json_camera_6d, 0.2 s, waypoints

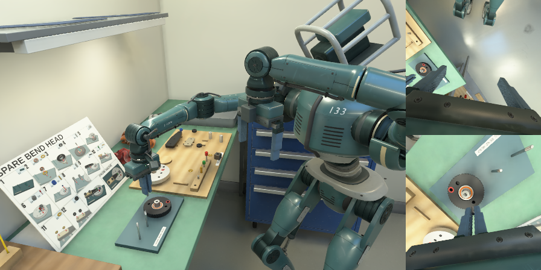R -191 186 956, 5 90 42, -63 36 -69, 6. L 139 26 713, 4 90 43, 52 35 -78, 110. Base. Camera 662, -4 -90 -43
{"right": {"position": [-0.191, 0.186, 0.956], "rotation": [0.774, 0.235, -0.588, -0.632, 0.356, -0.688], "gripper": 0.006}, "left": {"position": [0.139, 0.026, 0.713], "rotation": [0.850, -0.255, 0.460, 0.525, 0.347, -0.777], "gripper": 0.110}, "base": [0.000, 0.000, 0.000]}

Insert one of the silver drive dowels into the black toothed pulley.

{"right": {"position": [-0.191, 0.204, 0.964], "rotation": [0.774, 0.240, -0.586, -0.632, 0.352, -0.691], "gripper": 0.000}, "left": {"position": [0.139, 0.026, 0.713], "rotation": [0.850, -0.255, 0.460, 0.525, 0.348, -0.777], "gripper": 0.110}, "base": [0.000, 0.000, 0.000]}
